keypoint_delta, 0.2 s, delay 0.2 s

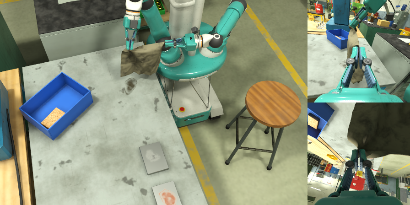R -103 1074 1033, -13 83 -55, 96 25 15, 3. L 77 1100 1076, -100 0 -9, -9 -12 99, 2. Camera 2222, 1 83 56, 100 -1 0

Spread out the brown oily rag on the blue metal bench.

R473503500490497501498500502 L471500500500499500498499509
